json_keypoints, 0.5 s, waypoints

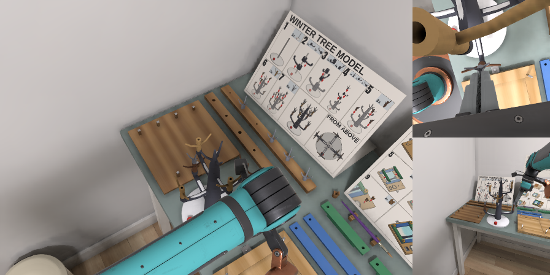R 326 -292 180, 24 12 -96, 46 -89 0, 3. Base. Camera 16 -215 925, 58 -1 -81, -2 -100 0
{"arm": {"points": [297.3, -307.0, 295.2, 321.0, -282.0, 179.7, 331.6, -302.2, 179.8]}, "base": [0.0, 0.0, 0.000]}

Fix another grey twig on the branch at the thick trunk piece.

{"arm": {"points": [297.2, -306.9, 292.4, 317.3, -275.2, 176.8, 334.7, -308.8, 176.9]}}
